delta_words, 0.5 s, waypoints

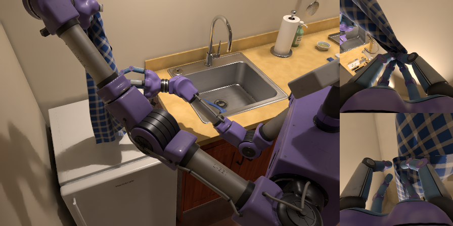R -218 757 958, -100 -3 4, 0 -71 -71, 40, tips 0 -30 179, 29 0 178, 0 29 179, -29 0 178. L -254 386 876, 10 46 88, -99 -2 12, 0, tips 0 9 179, 9 -1 181, -2 -9 180, -14 -3 180. Camera 1935, 0 70 72, 100 0 0

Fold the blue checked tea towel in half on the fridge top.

R left 2 tipaway 0 open 1t500500500i500500500m500500500r500500500 L right 0 tipaway 0t500478486i467501476m502533476r531503479
